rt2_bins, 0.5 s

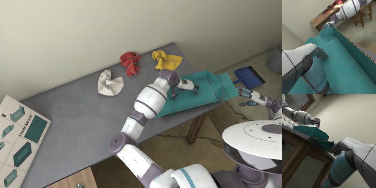R 605 -437 671, 54 61 -58, 39 44 81, 119, tips 22 -13 152, 30 130 153, 6 130 154. L 693 -82 756, 1 -1 -100, 2 100 -1, 119, tips 21 20 148, 30 -135 150, 6 -139 149. Base. Camera 47 354 2007, 51 -12 -85, -29 -96 -4

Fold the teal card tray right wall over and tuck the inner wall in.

0 133 136 155 126 130 139 0 128 128 128 128 128 128 128 129 128 128 128 128 128 128 128 0 128 128 128 128 128 128 128 128 128 128 128 128
